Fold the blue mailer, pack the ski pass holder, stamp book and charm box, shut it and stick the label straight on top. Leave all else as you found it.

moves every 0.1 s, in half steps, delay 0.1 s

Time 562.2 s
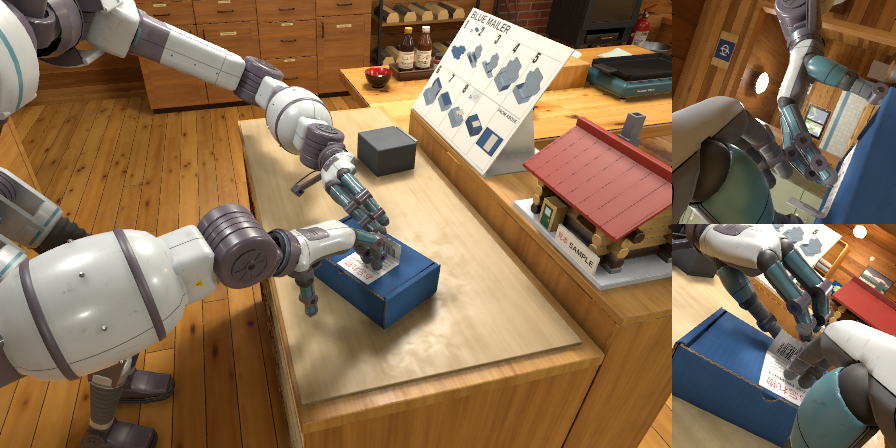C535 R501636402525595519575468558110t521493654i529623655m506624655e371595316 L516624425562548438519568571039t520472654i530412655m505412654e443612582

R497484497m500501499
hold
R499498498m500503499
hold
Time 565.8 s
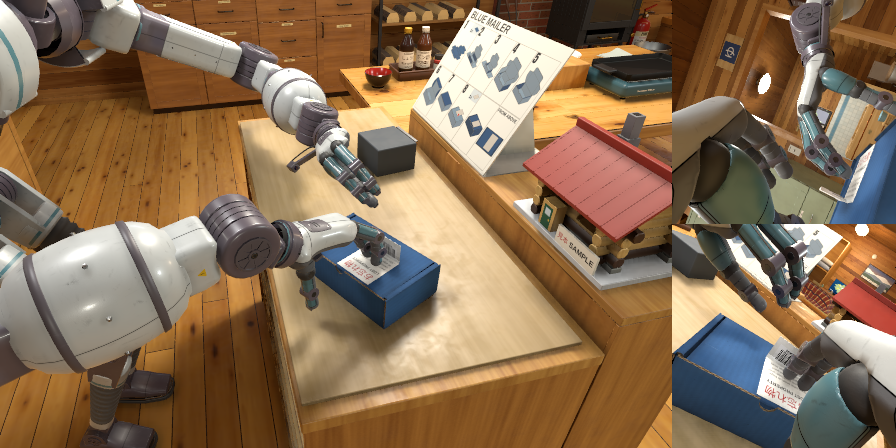C535 R501633403524595519575469558109t521493654i530623655m506621655e373595316 L512617440562548438519568571040t521473654i530412655m505412654e439606595

R509492516 L472492531
R513492515 L479494521
R515494514 L490498509
R515496514 L496500501
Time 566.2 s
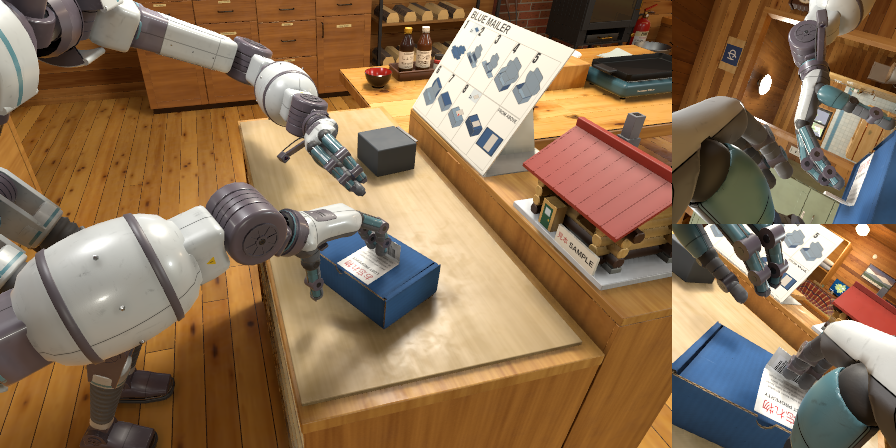C535 R503631407524595519575469558110t521493654i530623655m506623654e376598318 L507615447562548438518568571040t521473654i530412655m505412654e434604603

R515500514
R515502516
R516504518
R515504516
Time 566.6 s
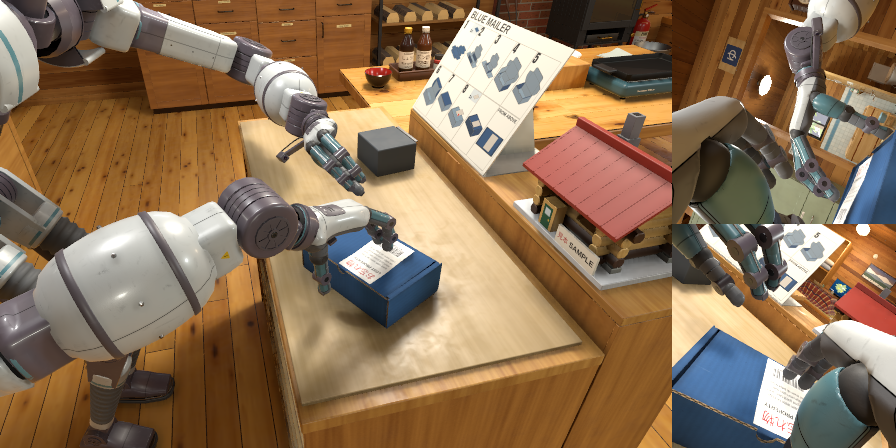C535 R507632410524595519575469558110t521493654i530623655m506623654e381603322 L506615446562548438519568571040t521473654i530412655m505412654e434604603

R514510512
R514510511
R512512511
R507514510
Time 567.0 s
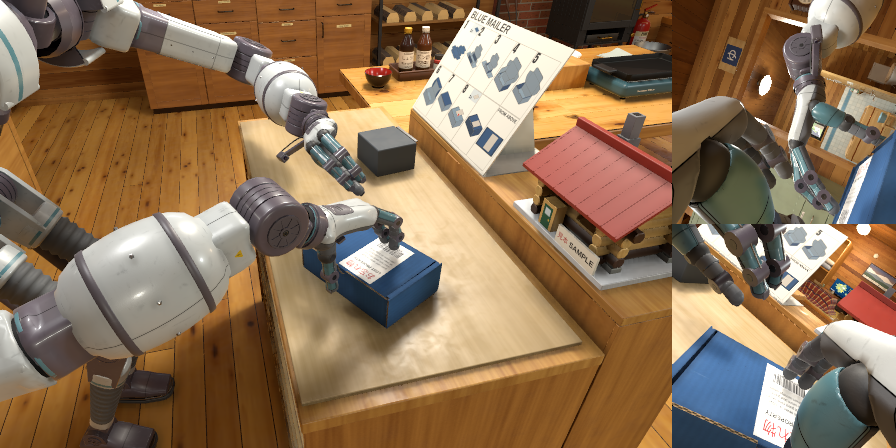C535 R510634413524595519575469558110t521493654i530623655m506623654e384607324 L506615446562548438519568571040t521473654i530412655m505412654e434604603

R504516505
R500514500
R500512500
R500512500
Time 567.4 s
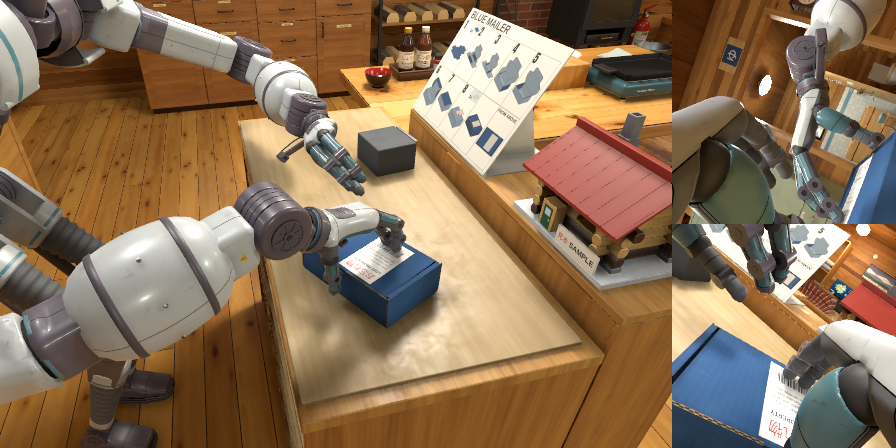C535 R510636413525595519575469558110t521493654i530623655m506624654e384608325 L506615446562548438519568571040t521473654i530412655m505412654e434604603

hold
hold
R500510500
Rm500499501
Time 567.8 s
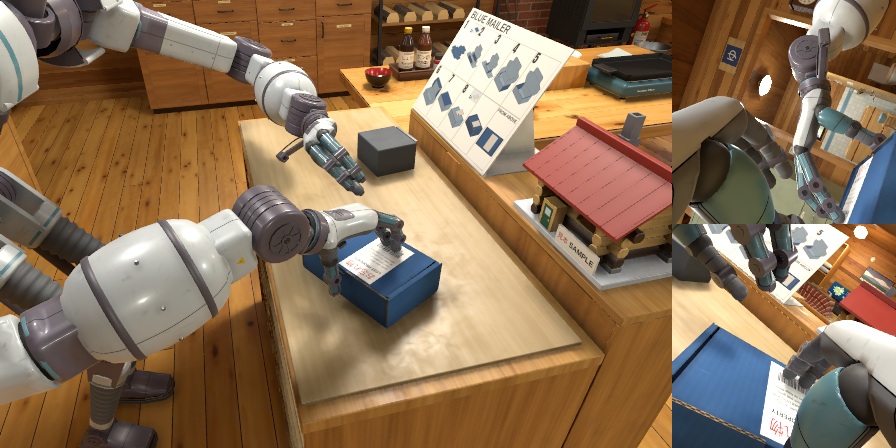C535 R510636413526595520575468558110t521493654i530623655m506624654e383608325 L506615446562548438519568571040t521473654i530412655m505412654e434604603

R500504500i499500500
R502496499m500498501
R502488499m500498501
R499480498m500498501
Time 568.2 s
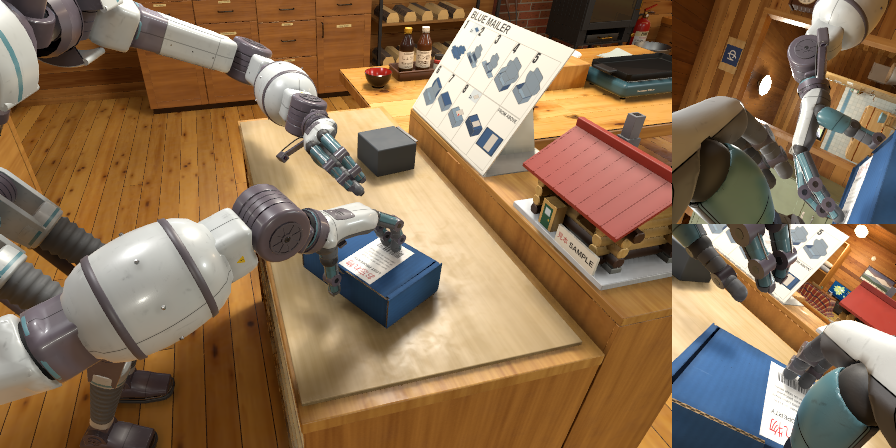C535 R510636413525595519575468558110t521493654i529623654m506623655e384608325 L506615446562548438519568571040t521473654i530412655m505412654e434604603

R499480496m501500500
R498486494m500501500
hold
hold
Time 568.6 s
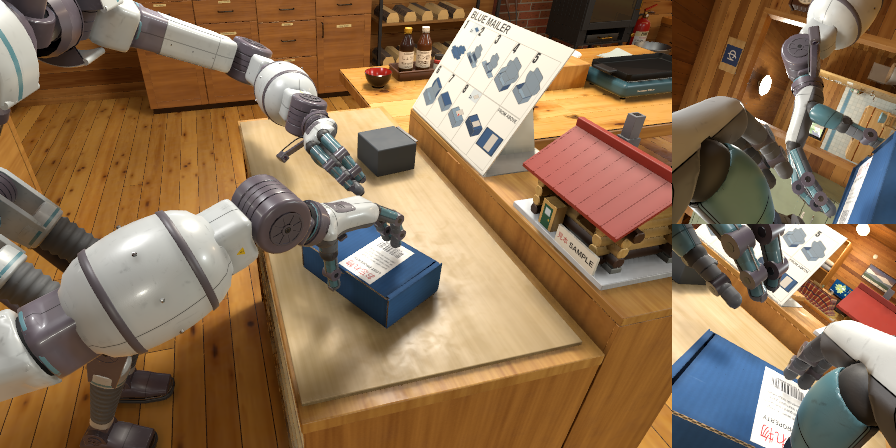C535 R510632413524595519575469558110t521493654i529623654m506623655e384606324 L506615446562548438519568571040t521473654i530412655m505412654e434604603

hold
R504500499499498502500t500496499i501503500m500504499
R507498496497496503500t500492498i501507499m500508499
R509498495495494504500t500491497i500509497m500509498
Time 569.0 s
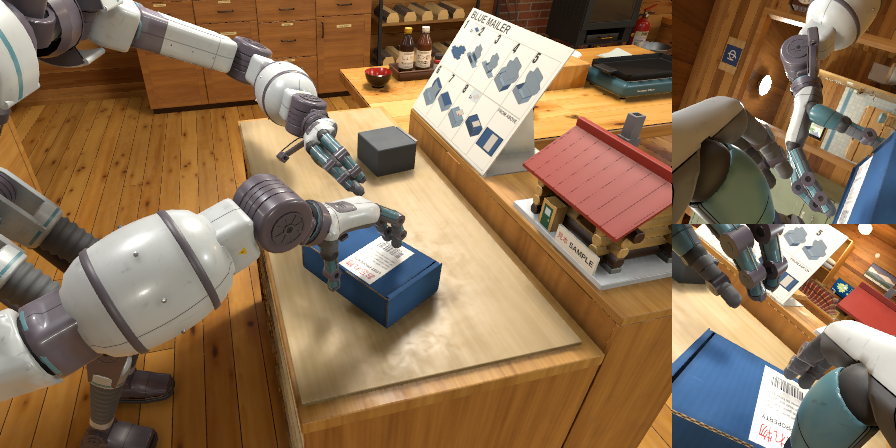C535 R510632412523596518575470559114t521491653i530625654m506625655e385606324 L506615446562548438519568571040t521473654i530412655m505412654e434604603

R508500493495494506500
R508502493495494506500m500503499
R508500493497494505500t500499499i500505498
R509506495
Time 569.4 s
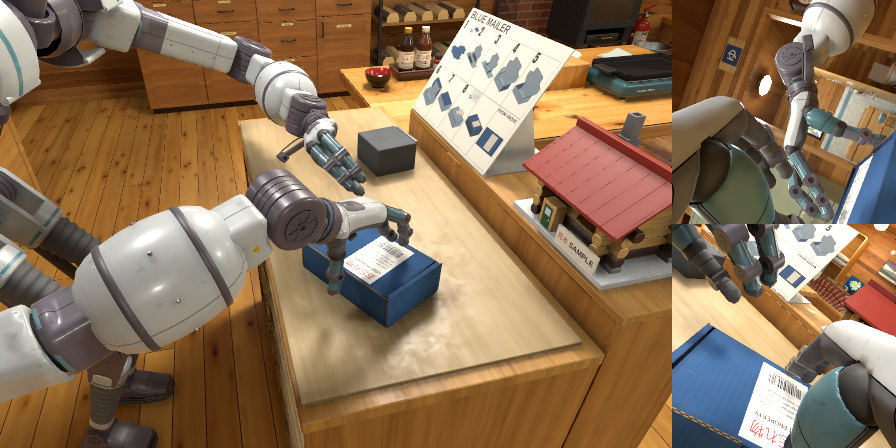C535 R512632411519597516573475563119t521483650i529628654m506633653e388606325 L506615446562548438519568571040t521473654i530412655m505412654e434604603

R511510495
R510512497
R508508498
R504508499
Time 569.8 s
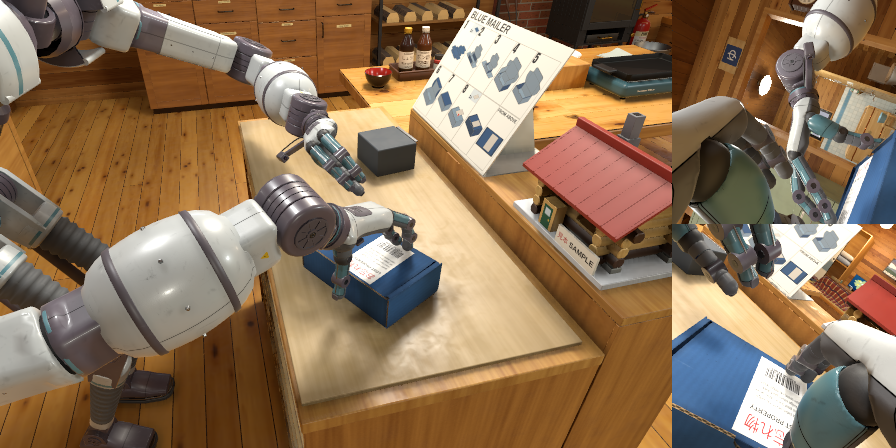C535 R514634410518597516573476564119t521483650i529631653m506633653e390606326 L506615446562548438519568571040t521473654i530412655m505412654e434604603

R500512500
R498512501
R501510502
R501510502498500501500i501504498
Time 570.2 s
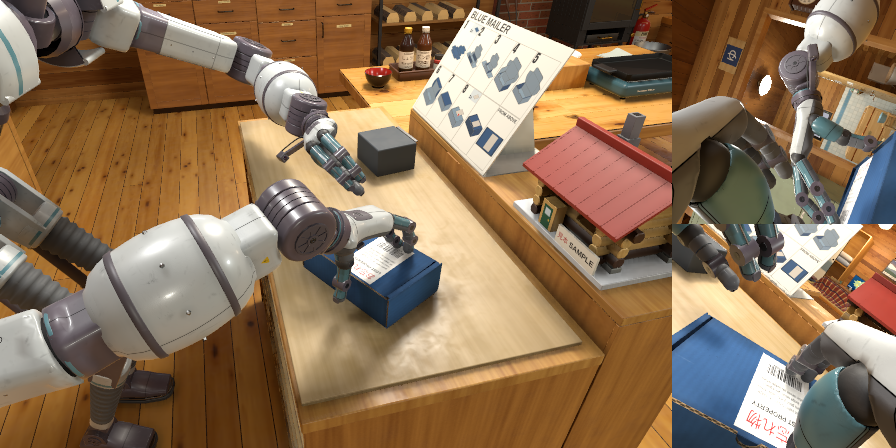C535 R514636410519597517573475564119t521483650i529631653m506634653e390607327 L506615446562548438519568571040t521473654i530412655m505412654e434604603

R501508502i501504497
R501502502i501505497
R499498502t501500500i501506496
R491492511t502500501
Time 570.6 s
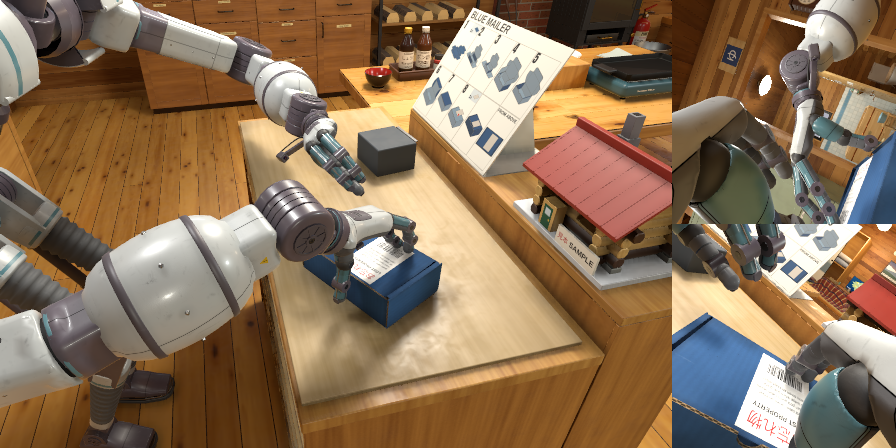C535 R514636410519597516573475564119t521483650i530631653m506634653e390607327 L506615446562548438519568571040t521473654i530412655m505412654e434604603

R483488520i500502498
R476490526t501500500i500499501
R475498528t498500499
R483508520i500497501
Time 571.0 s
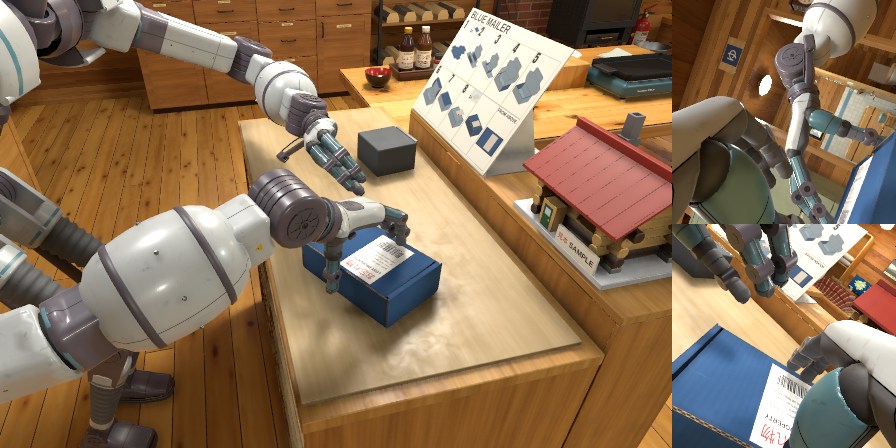C535 R510634415519597516573476564119t523484651i530635651m506633653e389607326 L506615446562548438519568571040t521473654i530412655m505412654e434604603

R490514509
R494516502i500499500
R496512501
R498510501
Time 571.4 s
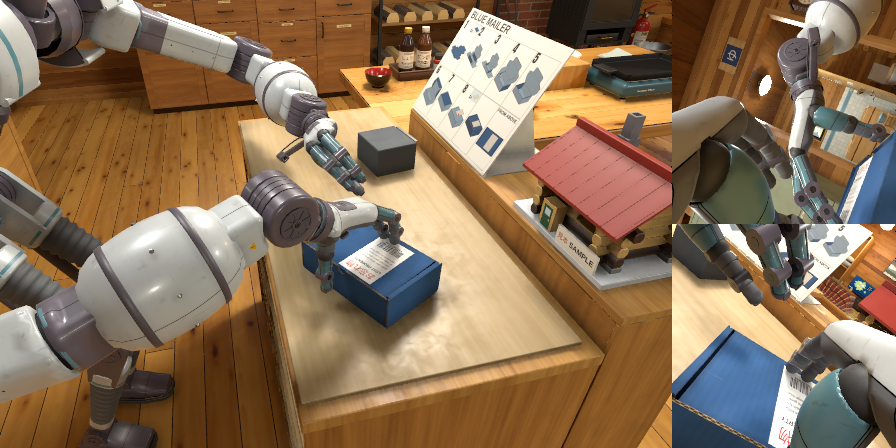C535 R508636416519597516573475564119t521483650i530633651m505635652e388608326 L506615446562548438519568571040t521473654i530412655m505412654e434604603

hold
R502502501m501497501
R502494499
R494490495m502497501
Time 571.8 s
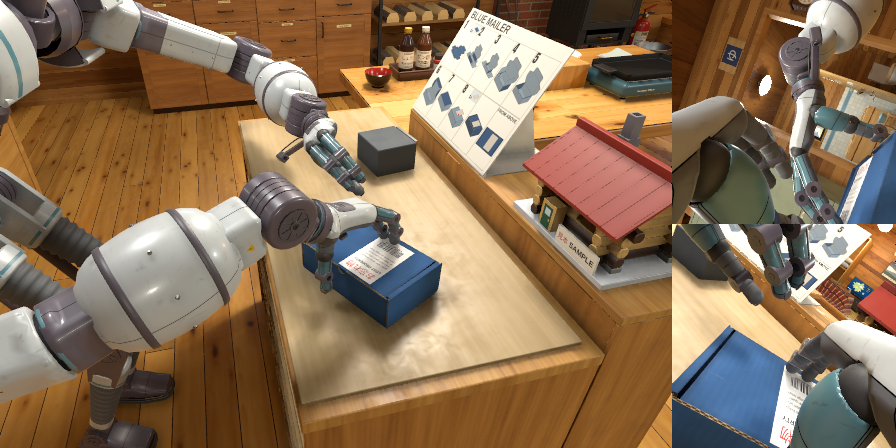C535 R508636416519597516573475564119t521483650i530633652m505635652e388608326 L506615446562548438519568571040t521473654i530412655m505412654e434604603

R488488489m501497501
R482492482m500499500
R480500481m499501500
R485510486
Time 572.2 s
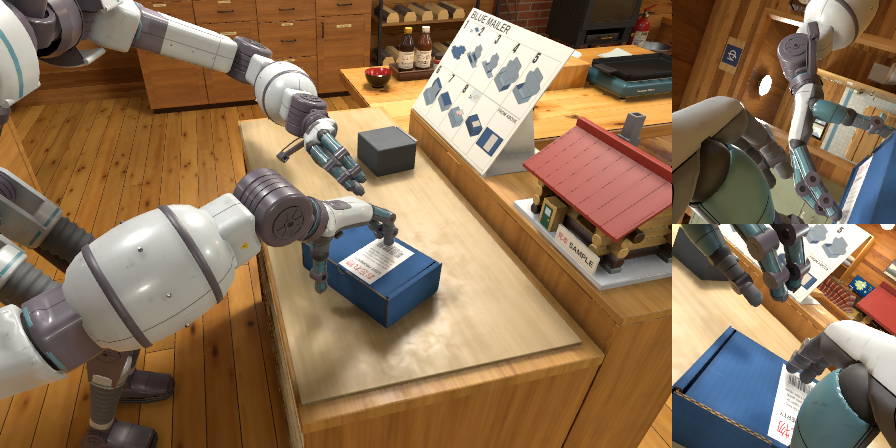C535 R505634413519597516573476564119t521483650i530633652m506632653e385605323 L506615446562548438519568571040t521473654i530412655m505412654e434604603

R494514493
R499514498
R500512500
hold
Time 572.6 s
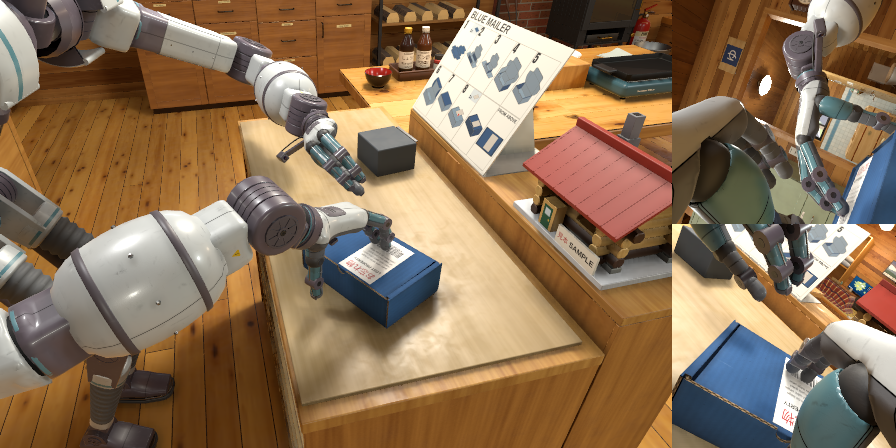C535 R504636413519597516573475564119t521483650i530633652m506634653e383604323 L506615446562548438519568571040t521473654i530412655m505412654e434604603

hold
R500502500e504492499
R502496499
R510490493
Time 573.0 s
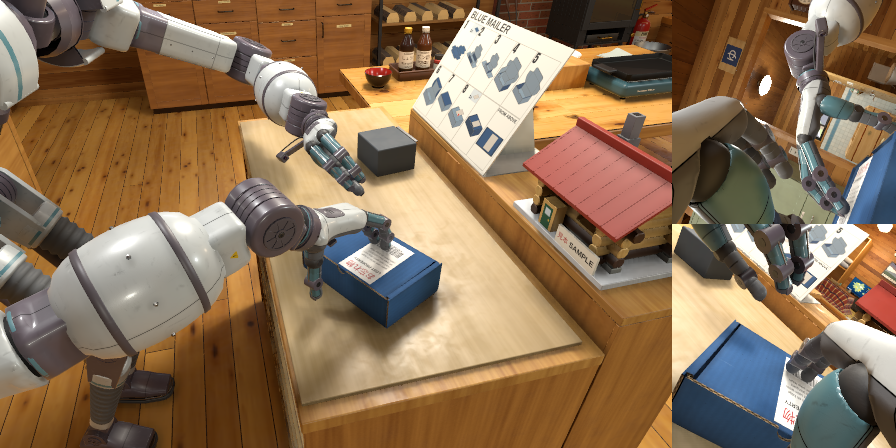C535 R504636412519597516573475564119t521483650i530633652m505634653e383603322 L507615446562548438519568571040t521473654i530412655m505412654e434604603

R520488484
R525494474
R524502470
R516510478
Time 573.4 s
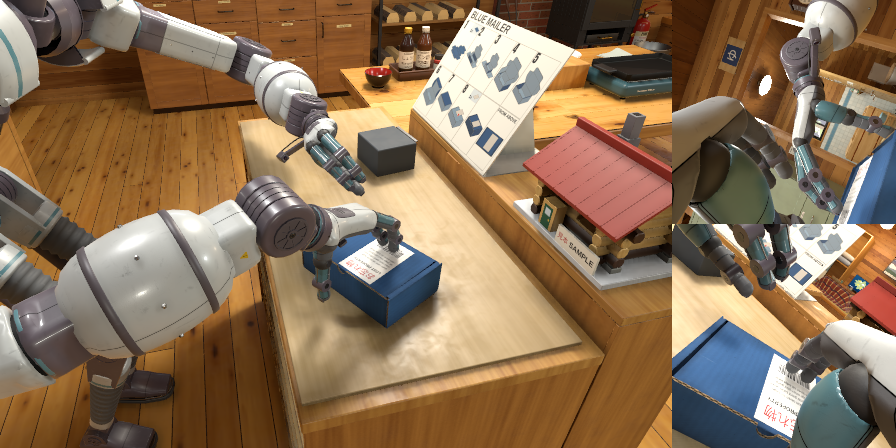C535 R508634409518597516573476564119t521483650i530633652m505633653e385603323 L506615446562548438519568571040t521473654i530412655m505412654e434604603

R509512489
R501512498
R500512500
Rm500499500
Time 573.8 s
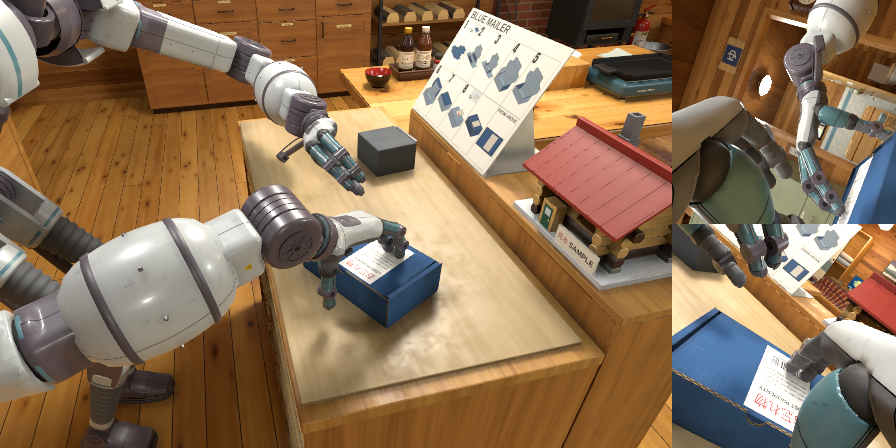C535 R509636406519597516573475564119t521483650i530633652m506634653e385603323 L506615446562548438519568571040t521473654i530412655m505412654e434604603

hold
hold
Rm500498501
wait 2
R500502500
R499496498m499497501
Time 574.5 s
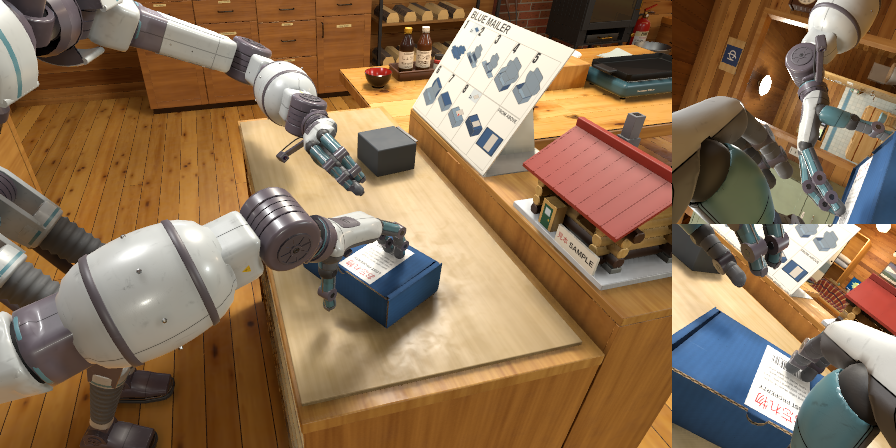C535 R510636406520597517573474564119t521483650i530633652m506634652e384603323 L506615446562548438519568571040t521473654i530412655m505412654e434604603

R494490493
R488486489
R482492482m500501500
R480502483
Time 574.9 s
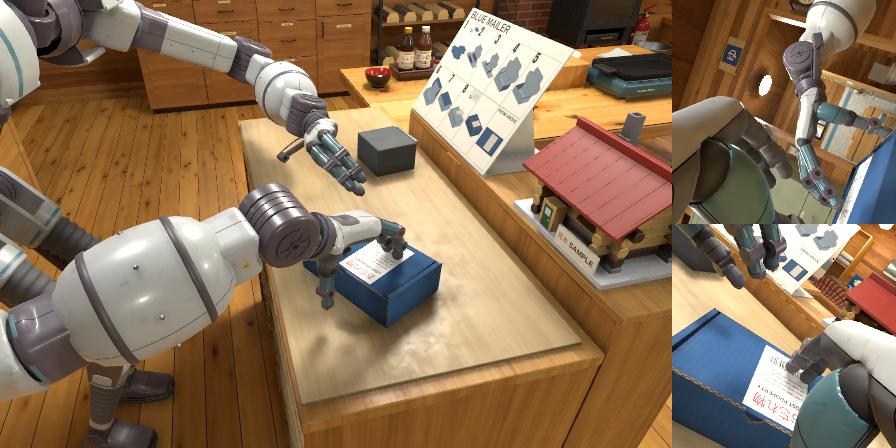C535 R509634405519597516573476564119t521483650i530633652m505632653e384602322 L507615446562548438519568571040t521473654i530412655m505412654e434604603

R485510486
R494512493
R499512498
R501512502
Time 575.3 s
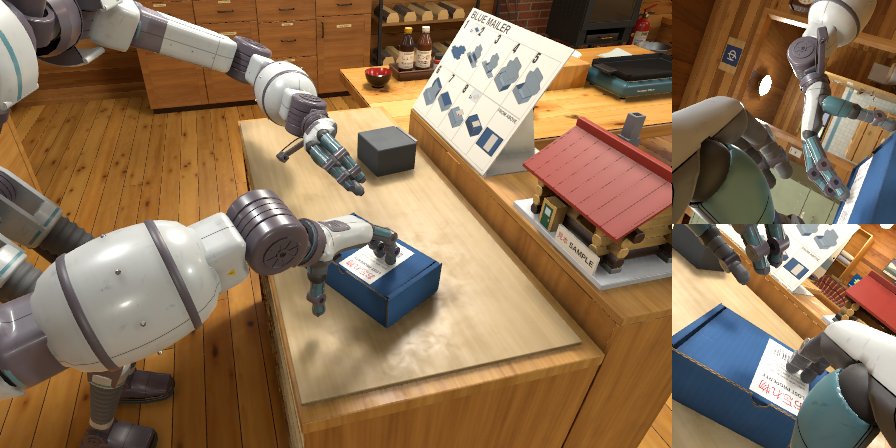C535 R505636402518597516573476564119t521483650i530633652m505633653e380599320 L506615446562548438519568571040t521473654i530412655m505412654e434604603

hold
hold
R501502502m501499500
R499494504
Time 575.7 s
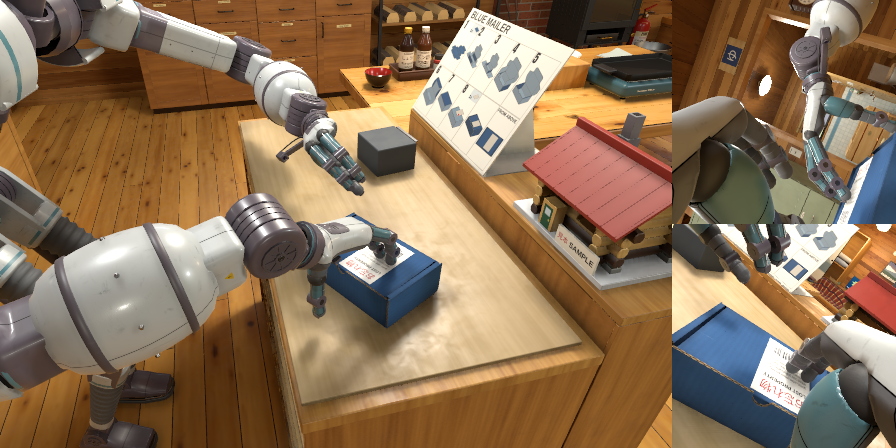C535 R505636402520597516573474564119t521483650i530633652m505634653e379599320 L506615446562548438519568571040t521473654i530412655m505412654e434604603

R491488511
R481486520
R475492526
R475502526
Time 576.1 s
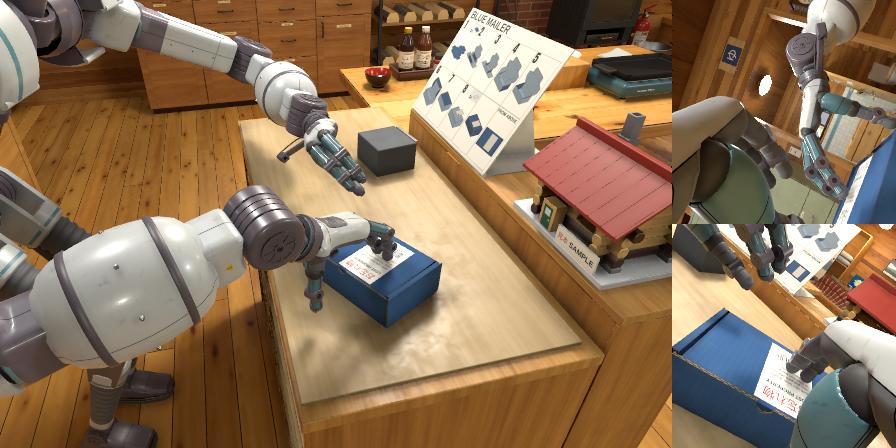C535 R504634405518597516573476564119t521483650i530633652m506633653e380599319 L507615446562548438519568571040t521473654i530412655m505412654e434604603

R482512518
R492518507
R498514501
R500512500
